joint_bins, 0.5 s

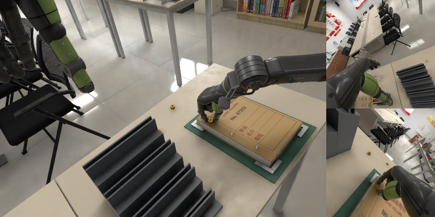R joints 38 65 -40 115 -133 73 -134, 484 -331 49, 0 -1 -100, 100 -9 0, 2, tips 10 35 125, 21 60 126, 7 45 69, -10 42 61, -22 41 56. L joints 113 7 -53 68 61 -115 50, 515 29 450, 0 0 -100, -100 0 0, 96, tips 15 12 123, 21 -106 124, 4 -106 125, -13 -107 122, -28 -104 102. Torso joints 331. Camera 270 132 567, 49 -57 -66, -83 -53 -16

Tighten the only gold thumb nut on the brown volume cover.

128 128 128 128 128 128 128 5 127 117 130 125 139 131 128 128 128 128 128 128 128 128 128 128 128 128 128 128 128 128 255 128 128 128 128 128 128 128 128 128 128 128 128 128 128 128 128
